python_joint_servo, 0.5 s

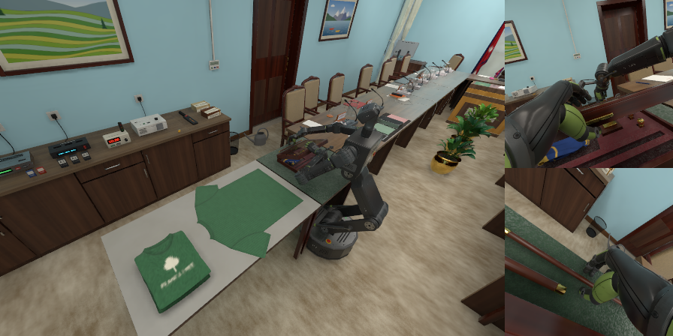R joints 72 23 -88 60 -133 52 -123, 669 -161 17, 0 0 -100, 100 -9 0, 29, tips 15 25 125, 24 69 126, 7 69 125, -10 40 66, -22 39 59. L joints 42 33 -80 135 -22 -67 95, 398 -40 160, 45 -56 -70, -81 7 -58, 59, tips 15 -10 124, 21 -83 125, 4 -84 125, -12 -84 122, -28 -86 109. Torso joints 378. Base. Camera -265 1481 1147, 52 -59 -62, -73 -68 4
right.servo_j([1.251, 0.405, -1.536, 1.045, -2.327, 0.913, -2.152])
right.gripper.move(0.029)
right.move_thumb(0.015, 0.025, 0.125)
right.move_index(0.024, 0.069, 0.126)
right.move_middle(0.007, 0.069, 0.125)
right.move_ring(-0.010, 0.040, 0.066)
right.move_little(-0.022, 0.039, 0.059)
left.servo_j([0.732, 0.578, -1.393, 2.352, -0.383, -1.175, 1.656])
left.gripper.move(0.059)
left.move_thumb(0.015, -0.010, 0.124)
left.move_index(0.021, -0.083, 0.125)
left.move_middle(0.004, -0.084, 0.125)
left.move_ring(-0.012, -0.084, 0.122)
left.move_little(-0.028, -0.086, 0.109)
torso.move(0.378)
base.move(0.000, 0.000, 0.000)

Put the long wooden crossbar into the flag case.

right.servo_j([1.243, 0.412, -1.544, 1.074, -2.389, 0.906, -2.089])
right.gripper.move(0.008)
right.move_thumb(0.015, 0.035, 0.125)
right.move_index(0.024, 0.057, 0.126)
right.move_middle(0.007, 0.059, 0.125)
right.move_little(-0.021, 0.039, 0.060)
left.servo_j([0.734, 0.579, -1.392, 2.351, -0.379, -1.174, 1.656])
left.gripper.move(0.055)
left.move_thumb(0.015, -0.014, 0.124)
